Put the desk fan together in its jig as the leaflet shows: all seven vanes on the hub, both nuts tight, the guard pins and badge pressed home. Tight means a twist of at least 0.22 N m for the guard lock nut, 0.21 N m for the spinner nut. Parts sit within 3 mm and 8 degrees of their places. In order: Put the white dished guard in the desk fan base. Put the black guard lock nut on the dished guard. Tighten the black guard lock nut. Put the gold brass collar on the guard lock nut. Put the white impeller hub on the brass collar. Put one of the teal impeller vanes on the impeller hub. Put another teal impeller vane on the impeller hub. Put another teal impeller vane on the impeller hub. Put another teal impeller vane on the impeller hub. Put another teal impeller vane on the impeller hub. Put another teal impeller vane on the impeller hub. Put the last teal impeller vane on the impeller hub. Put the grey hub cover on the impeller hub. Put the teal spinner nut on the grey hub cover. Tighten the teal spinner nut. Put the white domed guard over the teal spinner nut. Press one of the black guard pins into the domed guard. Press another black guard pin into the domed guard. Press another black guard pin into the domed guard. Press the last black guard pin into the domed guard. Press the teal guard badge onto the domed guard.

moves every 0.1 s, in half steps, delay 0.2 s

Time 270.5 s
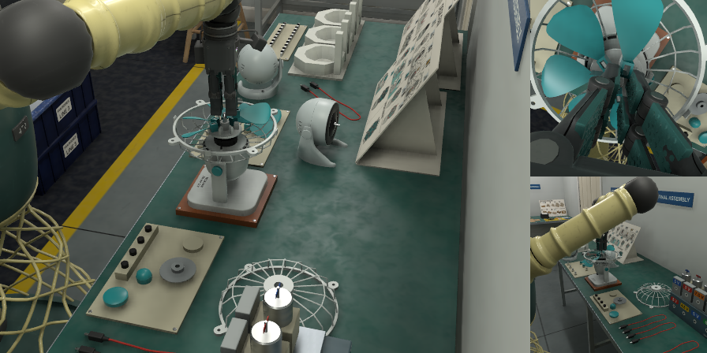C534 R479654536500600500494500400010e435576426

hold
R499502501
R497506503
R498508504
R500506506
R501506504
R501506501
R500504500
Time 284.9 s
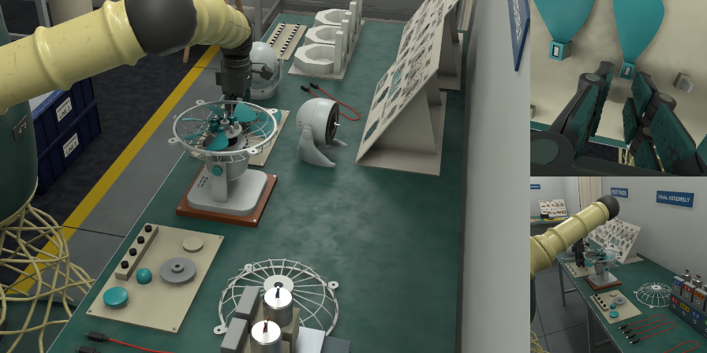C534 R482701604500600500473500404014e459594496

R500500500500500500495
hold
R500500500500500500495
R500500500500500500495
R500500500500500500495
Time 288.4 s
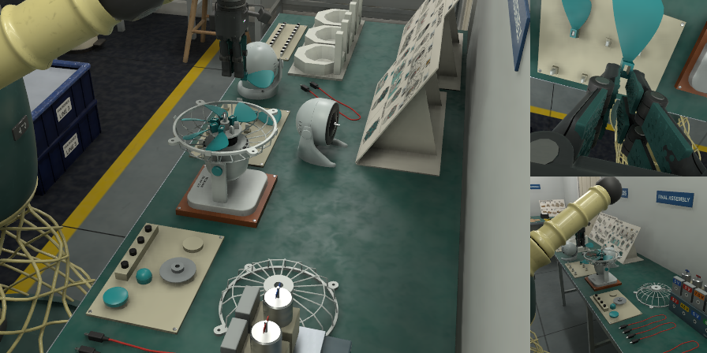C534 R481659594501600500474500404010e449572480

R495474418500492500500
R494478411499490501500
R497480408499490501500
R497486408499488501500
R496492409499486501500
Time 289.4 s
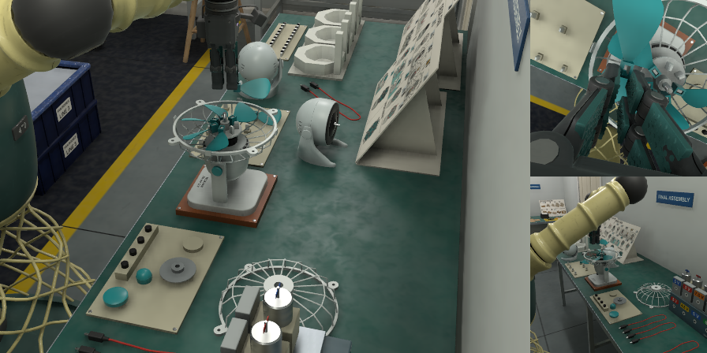C534 R479649550500600500494500400010e439570438

R499514463499492501500
R499520482499496501500
R499522496
R499514501
hold
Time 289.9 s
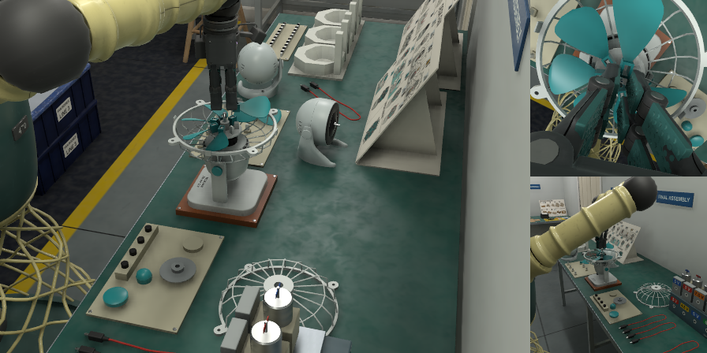C534 R479653536500600500504500400010e435574426

R500500500
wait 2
R501502501
R503504500
R501506499
R500506500
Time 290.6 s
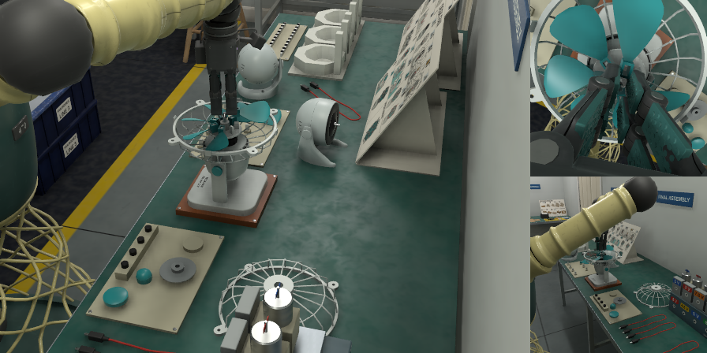C534 R479655537500600500504500400010e436575427

R499506501
R500506500
R500506500
R500504500
hold
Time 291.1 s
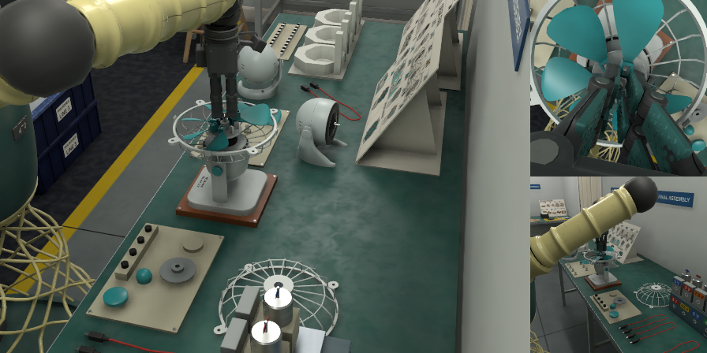C534 R479656536500600500504500400010e436575427

hold
hold
R500502500
hold
hold
R499500501
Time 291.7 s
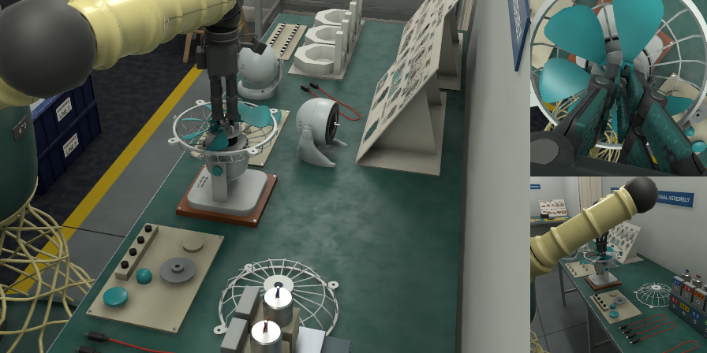C534 R479657536500600500504500400010e436576427

R500502503
R500504503
hold
R499502501
R499504501
R500506500
R500500500
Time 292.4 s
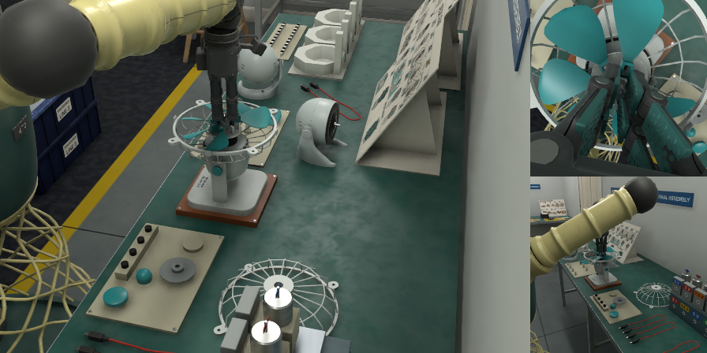C534 R479658537500600500504500400010e437576427

hold
hold
hold
hold
hold
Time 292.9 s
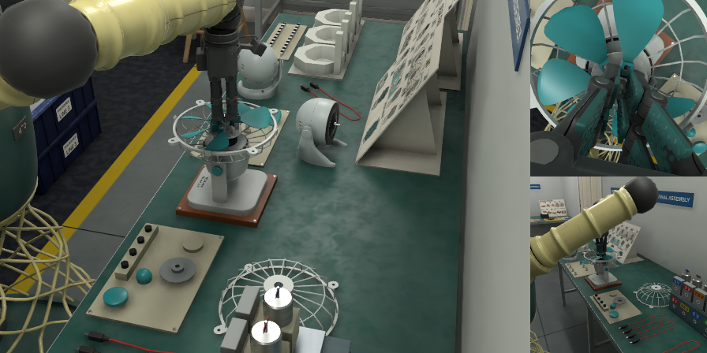C534 R479658537500600500504500400010e436576427

hold
hold
R500500500
R499500499
hold
R499502499
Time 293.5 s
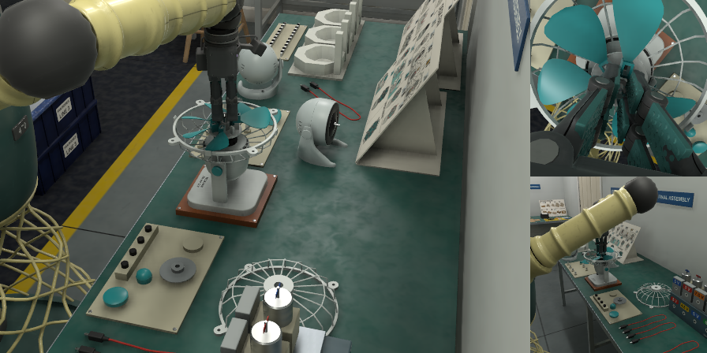C534 R479658537500600500504500400010e436576427

hold
R499502501
R499502501
R500504503
R499504501
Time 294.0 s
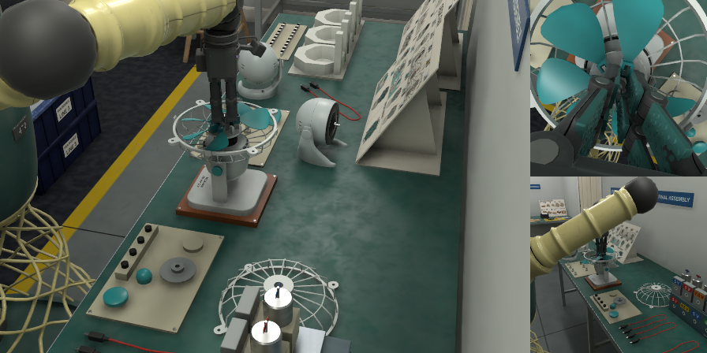C534 R479658536500600500504500400010e436576426

R500504500
R500504500
R500504500
R500504500
hold
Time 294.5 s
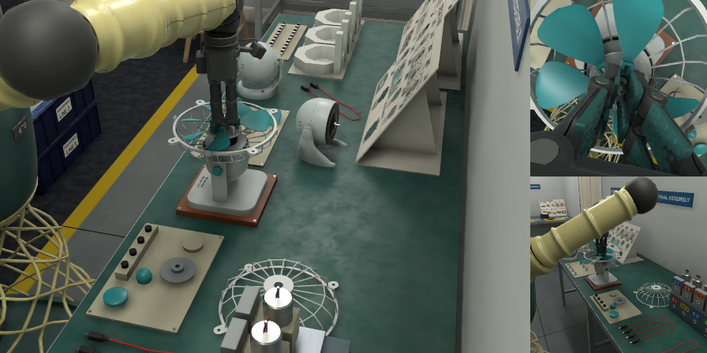C534 R479660536500600500504500400010e437577427

hold
hold
hold
R500500500500478500500
R500500500500454500500
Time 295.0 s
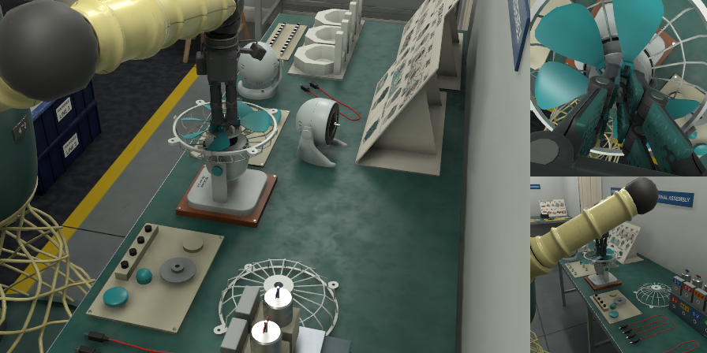C534 R479660536500600500504500400010e437577427

R501500501500446500500
R500500500500446500500
R500500500500448500500
R500500500500448500500
R499500501500446500500e509524495
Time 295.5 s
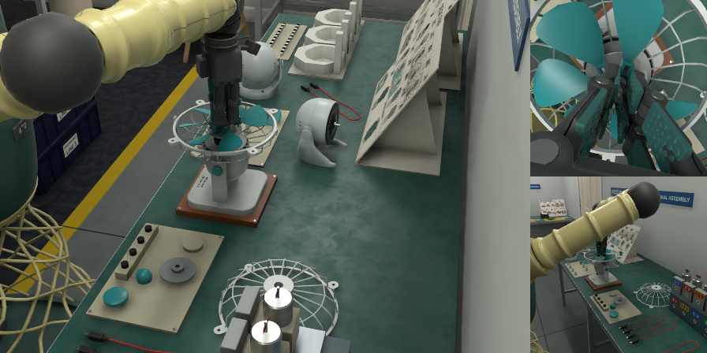C534 R479660536500600500541500409010e438581425

R499500501500450500500e507524493
R500500500500470500500e504512496
Re501504499
hold
hold
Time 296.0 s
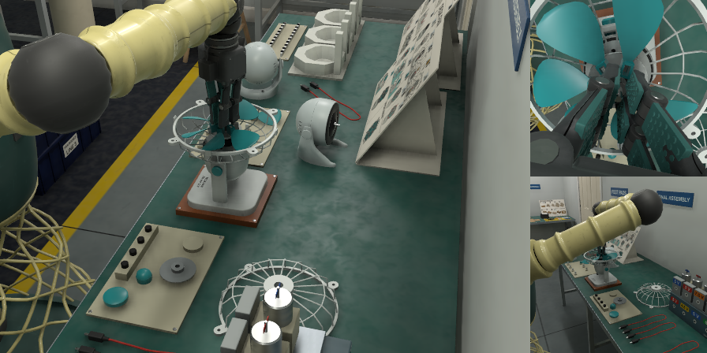C534 R479660536500600500576500435010e440586424

hold
R499500501500500500514
R499500501500500500509
hold
R500500500
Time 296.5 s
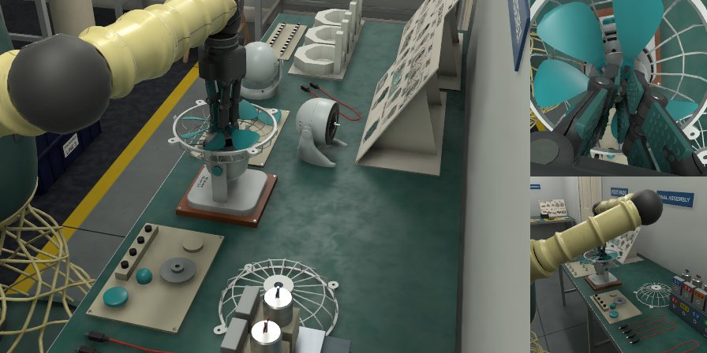C534 R479660536500600500576500435018e440586424

hold
hold
R501496501
R501492501499500499503
R501492501499500499503
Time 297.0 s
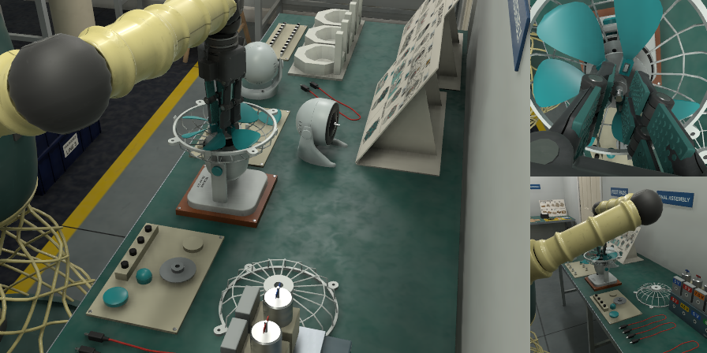C534 R479660536500600500576500435019e440586424

R500492500500500500503
R500494500500500500496
R500498500
R499500501500500500490
hold
